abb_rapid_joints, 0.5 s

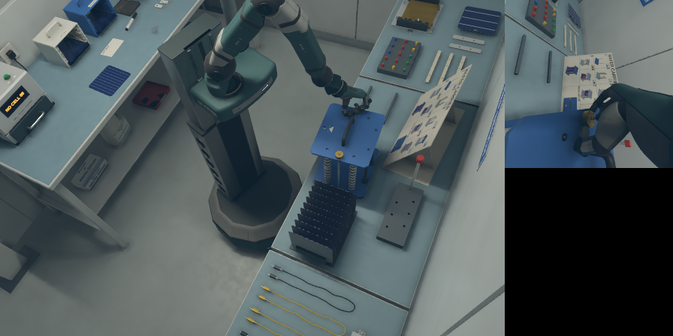R joints -37 31 130 -23 -32, 453 289 248, 32 -16 -93, 46 89 1, 20, tips 16 22 106, 17 71 107, 7 43 74. Torso joints 814. Base. Camera 1046 -545 1564, -47 26 -85, 68 71 -16
MoveAbsJ [-37.0,30.9,130.0,-23.3,-32.4], vmax, fine, tool0;
g_MoveTo 19.9;
Set_thumb [16.5,22.4,106.3];
Set_index [16.8,71.1,107.3];
Set_middle [6.6,43.5,73.9];
Set_torso [814.3];
Set_base [0.0,0.0,0.0];

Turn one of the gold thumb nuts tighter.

MoveAbsJ [-37.5,31.5,131.6,-28.3,-41.2], vmax, fine, tool0;
g_MoveTo 19.8;
Set_thumb [16.3,22.1,105.9];
Set_index [16.7,71.0,107.3];
Set_middle [6.6,43.3,73.2];
